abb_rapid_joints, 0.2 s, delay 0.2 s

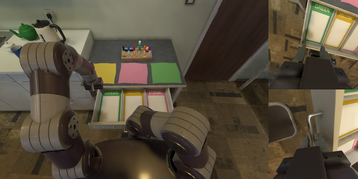R joints -54 30 92 58 -127 22 90, 279 -2 719, 37 0 -93, 93 2 37, 30. L joints 6 17 28 100 0 30 0, 441 227 987, 7 1 -100, 10 -100 0, 50. Torso joints 750. Base. Head 0 54. Camera 14 1 1616, 58 0 -81, 0 -100 0
T_ROB_R: MoveAbsJ [-54.1,30.2,91.9,58.1,-126.7,22.1,89.5], vmax, fine, tool0;
T_ROB_R: g_MoveTo 29.9;
T_ROB_L: MoveAbsJ [5.6,16.8,28.2,100.3,-0.3,30.4,0.3], vmax, fine, tool0;
T_ROB_L: g_MoveTo 50.2;
Set_torso [750.2];
Set_base [0.0,0.0,0.0];
Set_head [0.0,54.4];

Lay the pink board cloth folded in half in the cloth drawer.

T_ROB_R: MoveAbsJ [-54.0,27.2,88.0,66.0,-128.6,22.7,91.5], vmax, fine, tool0;
T_ROB_L: MoveAbsJ [5.7,19.3,29.5,95.5,-0.5,32.0,2.2], vmax, fine, tool0;
Set_torso [751.8];
Set_base [-0.3,0.2,0.0];
